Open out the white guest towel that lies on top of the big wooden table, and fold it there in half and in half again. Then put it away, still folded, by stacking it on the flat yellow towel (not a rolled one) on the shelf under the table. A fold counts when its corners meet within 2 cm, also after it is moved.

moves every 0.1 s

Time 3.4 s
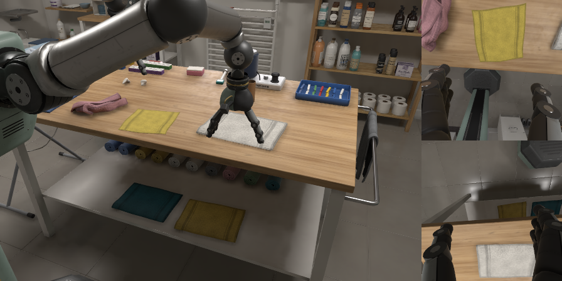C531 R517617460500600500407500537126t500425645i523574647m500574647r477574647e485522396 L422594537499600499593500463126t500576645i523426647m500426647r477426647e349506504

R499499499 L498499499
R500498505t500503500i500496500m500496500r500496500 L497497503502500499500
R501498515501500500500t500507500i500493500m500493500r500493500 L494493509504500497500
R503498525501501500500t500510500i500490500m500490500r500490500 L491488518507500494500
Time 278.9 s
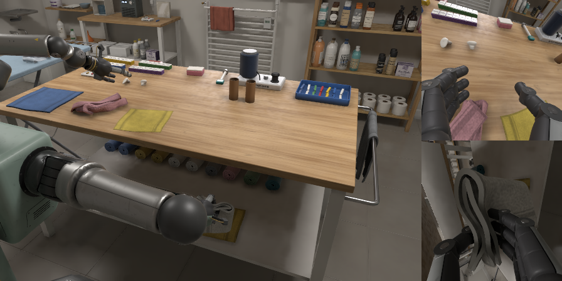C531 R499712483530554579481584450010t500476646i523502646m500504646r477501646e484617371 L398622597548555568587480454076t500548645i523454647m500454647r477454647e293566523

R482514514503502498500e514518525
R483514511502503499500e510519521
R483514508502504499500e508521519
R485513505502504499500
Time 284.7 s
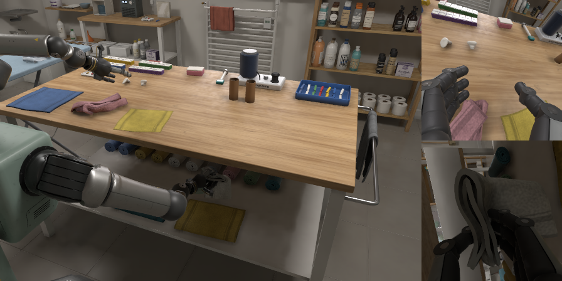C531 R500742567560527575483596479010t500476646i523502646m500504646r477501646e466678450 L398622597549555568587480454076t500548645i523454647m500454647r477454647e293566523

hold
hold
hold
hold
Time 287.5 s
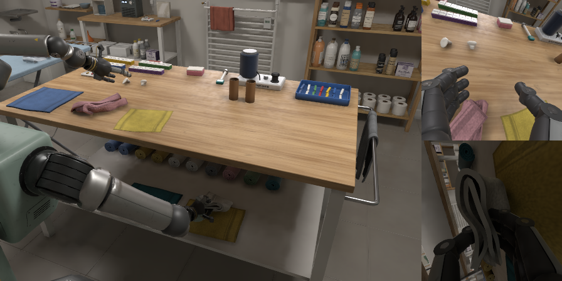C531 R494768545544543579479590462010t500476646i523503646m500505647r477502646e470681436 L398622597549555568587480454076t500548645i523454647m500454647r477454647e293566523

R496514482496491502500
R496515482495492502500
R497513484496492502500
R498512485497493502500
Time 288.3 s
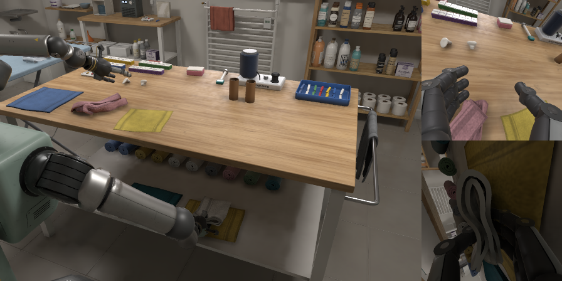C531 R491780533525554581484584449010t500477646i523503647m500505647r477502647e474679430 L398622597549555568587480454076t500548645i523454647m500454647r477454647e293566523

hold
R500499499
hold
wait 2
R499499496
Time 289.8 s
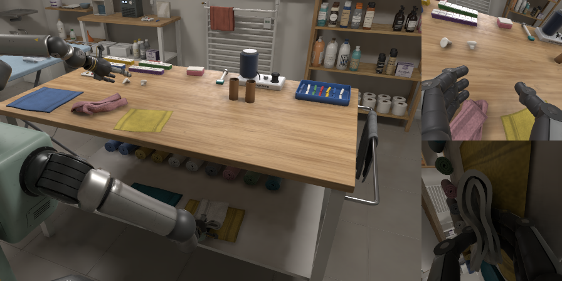C531 R490781529524555580484584448010t500477646i523504647m500506647r477503647e475679428 L398622597549555568587480454076t500548645i523454647m500454647r477454647e293567523

R501495501498500500500t500492499i500521500m500517499r500524500
R500498500497500501500t500488500i500525500m500521499r500528500
R499499499497500501500t500487500i500520500m500519499r500522500
R499498499498500501500t500492500i500513500m500514500
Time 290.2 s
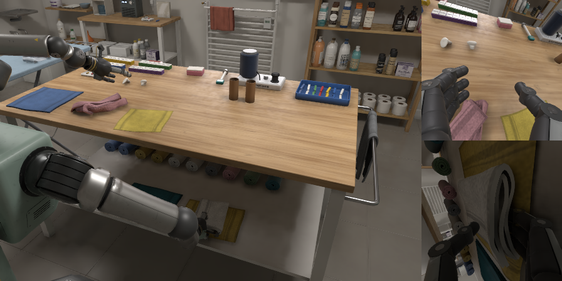C531 R491779530523558578483582445039t500469645i523525647m500525647r477526647e477676428 L398622597549555568587480454076t500548645i523454647m500454647r477454647e293566523

R498500497497500501500i500510500m500510500r500509500
R498500496t500499500i500509500m500508500r500508500
R498500493498500500500i500508499m500507500r500508500
R497500490i500507499m500506500r500507500
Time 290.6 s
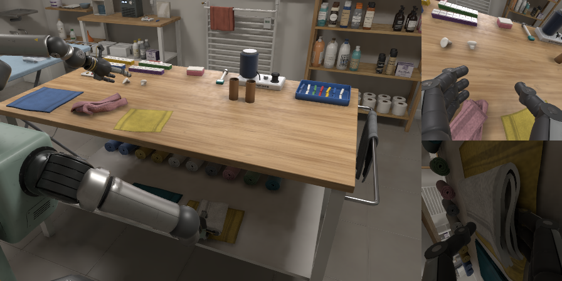C531 R491779529523560577483580443049t500465645i523532646m500532646r477532646e478675427 L398622597549555568587480454076t500548645i523454647m500454647r477454647e293567523

R495500487
R494499484i500505500m500505500r500505500
R494498482i500504501m500504501
R494498481m500503501
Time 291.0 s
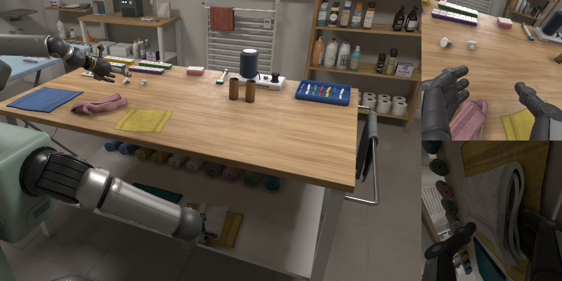C531 R489778523523560576483580442053t500465645i523536646m500536646r477536646e480673423 L398622597549555568587480454076t500548645i523454647m500454647r477454647e293567523

R492497477i500502501m500501501r500502501
R489494475i500501501r500501501
R485492475500501500500i500500501m500499500r500500501
R480490479501503500500i500497500m500497500r500497500
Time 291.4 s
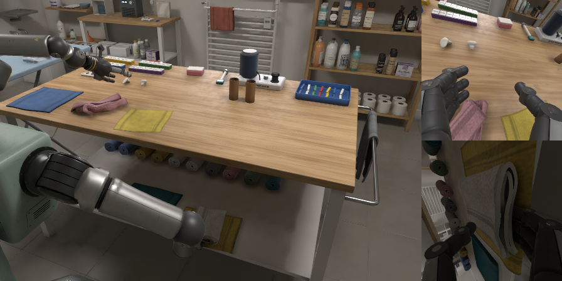C531 R484776513524561576482579442054t500465645i523538647m500536647r477537647e482670415 L398622597549555568587480454076t500548645i523454647m500454647r477454647e293567523

R472488489501509499500i500496500r500496500
R465486498502515499500
R459483504502518499500e486520512
R457483506502518499500
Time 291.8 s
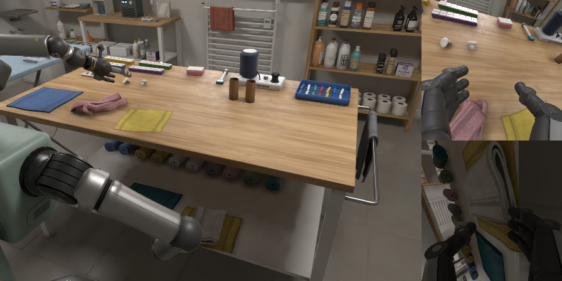C531 R470770510538559571472581448051t500465645i523534647m500534647r477534647e479675415 L398622597549555568587480454076t500548645i523454647m500454647r477454647e293567523

R456482508502518498500
R459484506502518498500
R469489504501514499500
R480493503501509499500
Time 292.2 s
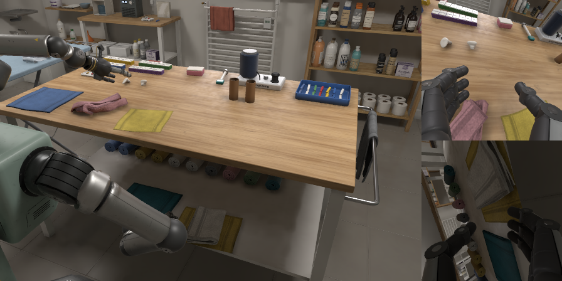C531 R454764512555557560461582457051t500465645i523534647m500534647r477534647e467687426 L398622597549555568587480454076t500548645i523454647m500454647r477454647e293567523

R485493503501507499500
R481493505501505500500e473519508
R481493505502505500500e459532485
R485494503501506499500e450536472
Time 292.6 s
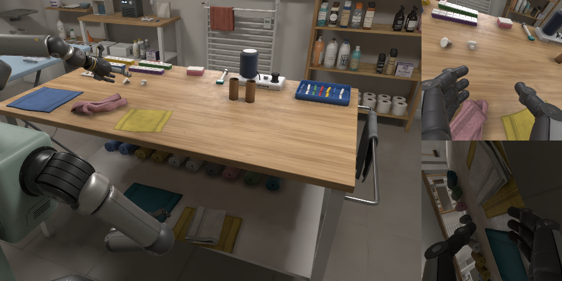C531 R446761514560557556457582462051t500465645i523534647m500534647r477534647e454697427 L398622597549555568587480454076t500548645i523454647m500454647r477454647e293567523

R491494500500506498500e449529473
R496496498500504498500e466517484
Re487506494
hold
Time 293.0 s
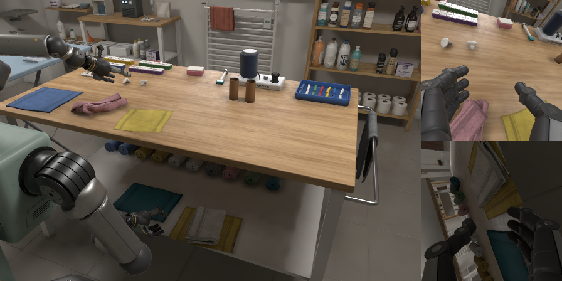C531 R444760513564556552457583464051t500465645i523534647m500534647r477534647e440705419 L398622597549555568587480454076t500548645i523454647m500454647r477454647e293567523

R500499501501500500500
hold
R500499500
R508499502499497501500
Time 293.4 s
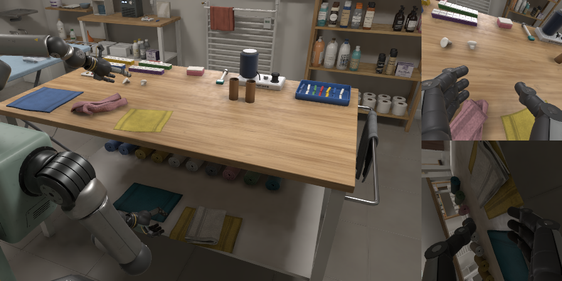C531 R444760514564556552457583465051t500465645i523534647m500534647r477534647e440705419 L398622597549555568587480454076t500548645i523454647m500454647r477454647e293567523

R519499506498494502500
R529498510497490503500
R535498512496487503500
R538497513495486504500
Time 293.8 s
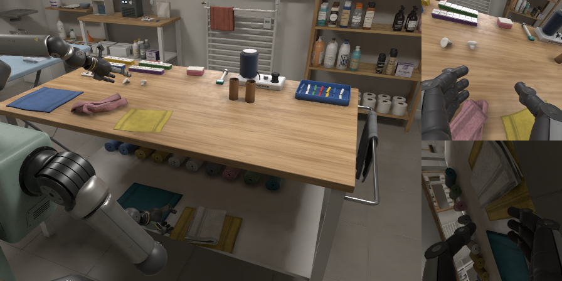C531 R456760518555560558459580456051t500465645i523534647m500534647r477534647e456697414 L398622597549555568587480454076t500548645i523454647m500454647r477454647e293567523

R539497513495485504500
R539498513495485504500
R540500515495484505500
R541502518494485505500
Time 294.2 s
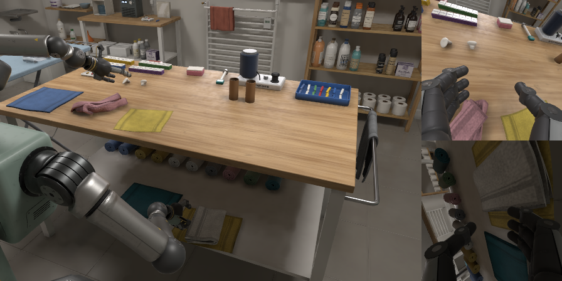C531 R473759525538567563467574442051t500465645i523534647m500534647r477534647e469686407 L398622597549555568587480454076t500548645i523454647m500454647r477454647e293567523

R538504519494487504500
R536506520494489503500
R534508521494490503500
R531509521495491503500
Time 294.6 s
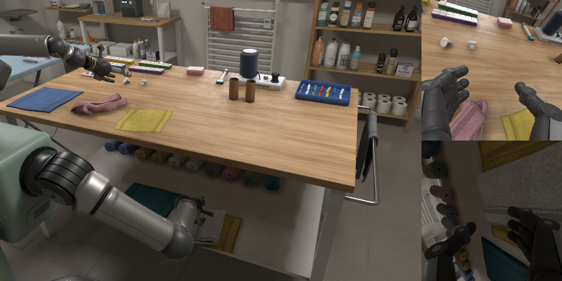C531 R489763534524574562474567430051t500465645i523534647m500534647r477534647e473682416 L398622597549555568587480454076t500548645i523454647m500454647r477454647e293566523

R525510518496492502500
R518512512497494501500
R508514506
R502512501
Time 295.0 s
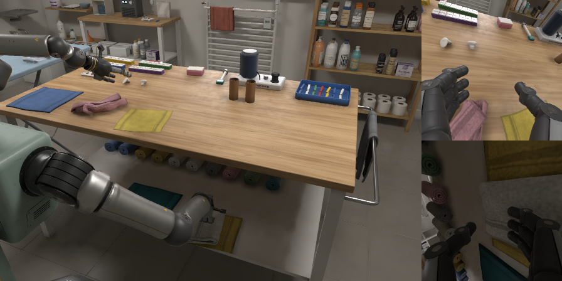C531 R497769540517577561479563425051t500465645i523534647m500534647r477534647e472681427 L398622597549555568587480454076t500548645i523454647m500454647r477454647e293566523

hold
L499499499
hold
hold
R499500500499500500500
